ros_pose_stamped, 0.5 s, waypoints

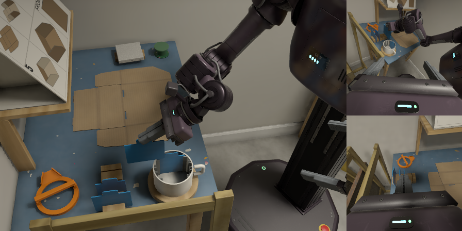R 574 -153 220, 75 -34 -57, -41 -91 0, 1. L 354 160 363, 14 -83 -53, -91 -33 27, 110. Camera 808 314 903, -37 -54 -76, -83 56 1
right_pose: {position: {x: 0.5742, y: -0.1527, z: 0.2204}, orientation: {x: 0.866, y: -0.186, z: 0.455, w: 0.096}}
right_gripper: {position: 0.0014}
left_pose: {position: {x: 0.3545, y: 0.1598, z: 0.3632}, orientation: {x: 0.751, y: -0.449, z: 0.315, w: 0.366}}
left_gripper: {position: 0.1100}

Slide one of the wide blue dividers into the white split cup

right_pose: {position: {x: 0.5085, y: -0.1211, z: 0.1993}, orientation: {x: 0.867, y: -0.186, z: 0.452, w: 0.097}}
right_gripper: {position: 0.0000}
left_pose: {position: {x: 0.3546, y: 0.1599, z: 0.3630}, orientation: {x: 0.752, y: -0.449, z: 0.316, w: 0.365}}
